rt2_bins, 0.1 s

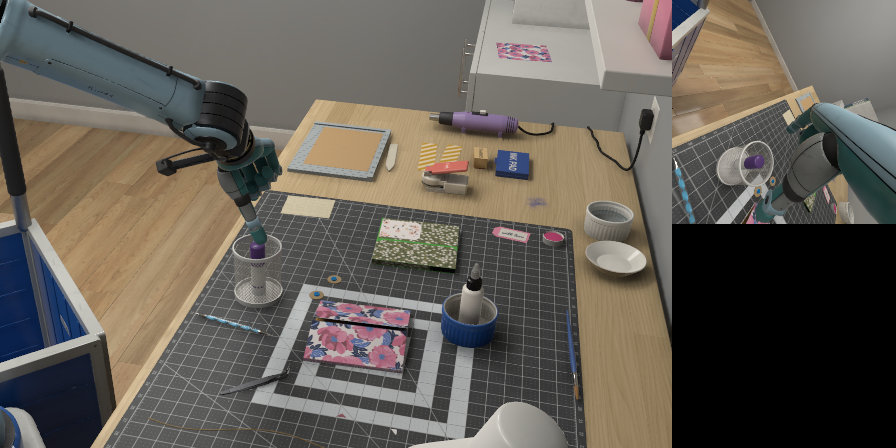R 233 518 164, 13 30 -95, -92 39 0, 83, tips 18 -12 147, 18 124 148, 7 52 88, -12 48 78, -25 46 71. Camera 1239 8 814, -72 47 -51, 54 84 3

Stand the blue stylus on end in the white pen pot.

0 129 127 128 128 129 126 81 128 131 128 128 124 129 128 128 128 128 128 128 128 128 128
